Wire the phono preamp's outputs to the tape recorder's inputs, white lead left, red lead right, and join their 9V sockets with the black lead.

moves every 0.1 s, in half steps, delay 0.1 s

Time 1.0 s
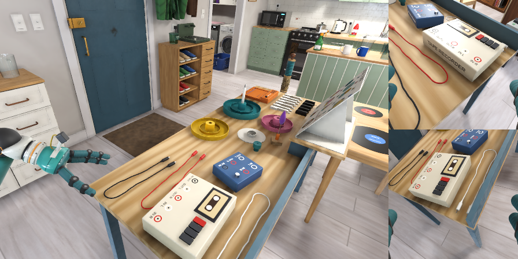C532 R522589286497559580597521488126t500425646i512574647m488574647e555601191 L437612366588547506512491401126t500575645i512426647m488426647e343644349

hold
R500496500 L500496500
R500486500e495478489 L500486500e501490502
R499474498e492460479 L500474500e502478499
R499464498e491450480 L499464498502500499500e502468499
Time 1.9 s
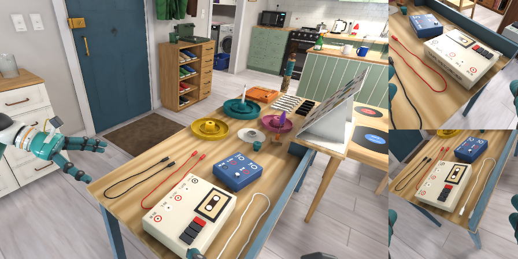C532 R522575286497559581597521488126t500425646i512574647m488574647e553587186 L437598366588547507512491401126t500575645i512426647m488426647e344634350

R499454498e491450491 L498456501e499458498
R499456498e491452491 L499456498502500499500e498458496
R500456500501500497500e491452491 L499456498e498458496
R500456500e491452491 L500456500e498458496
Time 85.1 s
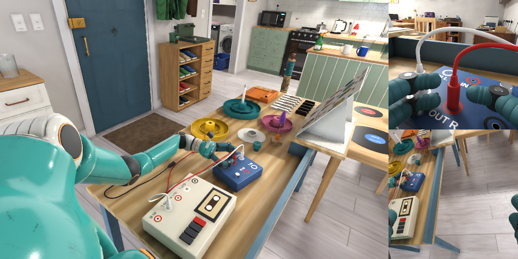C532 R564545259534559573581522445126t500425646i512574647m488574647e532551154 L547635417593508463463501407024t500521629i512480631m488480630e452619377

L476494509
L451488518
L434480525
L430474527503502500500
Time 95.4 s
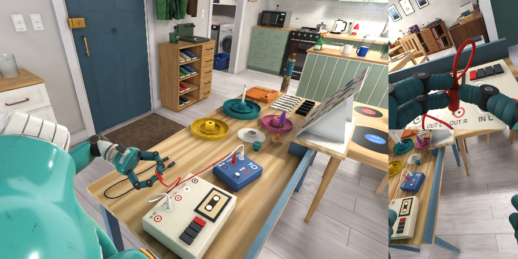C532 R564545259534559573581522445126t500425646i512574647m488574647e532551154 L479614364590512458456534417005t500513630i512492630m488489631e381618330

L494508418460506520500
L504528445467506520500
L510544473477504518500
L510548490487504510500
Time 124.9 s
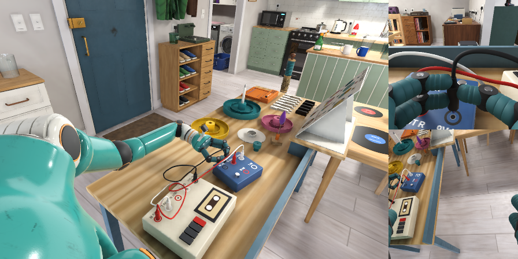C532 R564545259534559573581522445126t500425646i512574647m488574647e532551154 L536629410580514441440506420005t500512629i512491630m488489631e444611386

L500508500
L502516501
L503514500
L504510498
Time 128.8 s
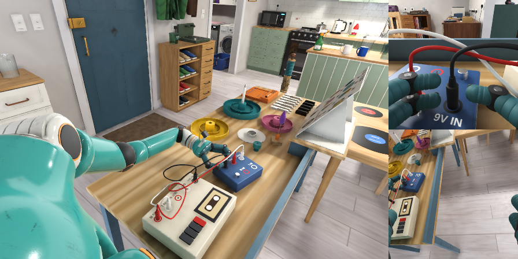C532 R564545259534559573581522445126t500425646i512574647m488574647e532551154 L537635410579514441440506420024t500521629i512480630m488480631e448611385

L462486527t500514504i500483507m500483507
L446476539t500517511i500478516m500478516
L438470543502500501500t500523514i500477514m500477514
L443458540507500510500e455466526
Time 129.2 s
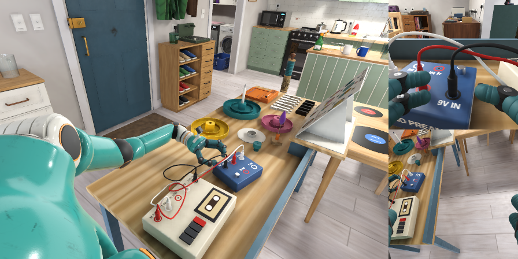C532 R564545259534559573581522445126t500425646i512574647m488574647e532551154 L528631417580514441440506420060t500537638i512460642m488460643e443607389

L455450534514500521500i500493502m500493502e446458529
L464434528520500527500
L469426522523500532500t500501500
L472420521525500534500
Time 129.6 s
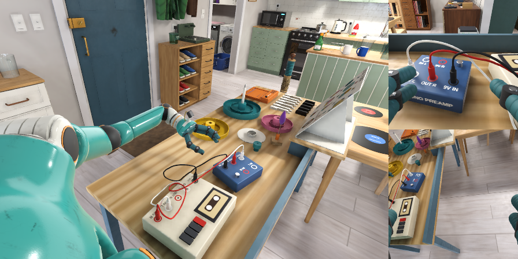C532 R564545259534559573581522445126t500425646i512574647m488574647e532551154 L519621423577531444439506421085t500552646i512450647m488450647e433600393

L472424521523500532500
L474434518520500527500
L479446514516502525500
L483454512513502520500
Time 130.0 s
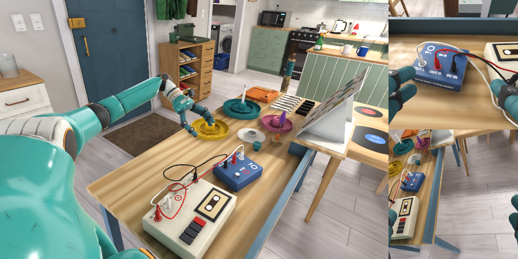C532 R564545259534559573581522445126t500425646i512574647m488574647e532551154 L512604428565560453438505422085t500552645i512449647m488450647e426581401

L487462510510500513500
L492478507505500506500
hold
hold
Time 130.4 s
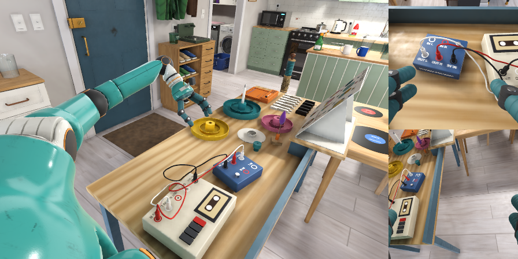C532 R564545258534559573581522445126t500425646i512574647m488574647e532551154 L509598430559568456437505422085t500552645i512449647m488450647e426575402

hold
hold
hold
hold
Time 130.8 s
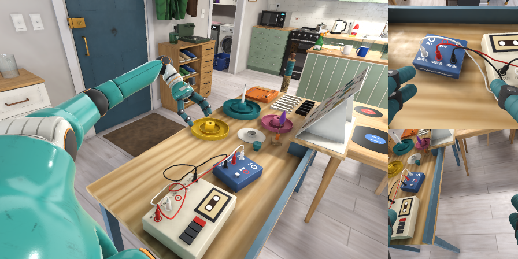C532 R564545259534559573581522445126t500425646i512574647m488574647e532551154 L509598430559568456437504422085t500552645i512449647m488450647e426575402

hold
hold
hold
hold
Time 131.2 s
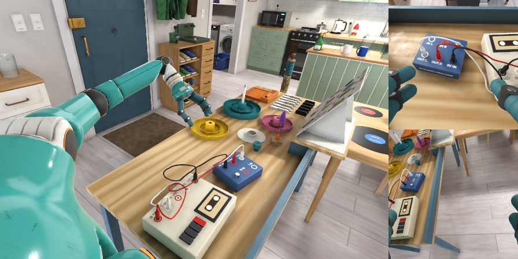C532 R564545259534559573581522445126t500425646i512574647m488574647e532551154 L509598430559568456437504422085t500552645i512449647m488450647e426575402

done
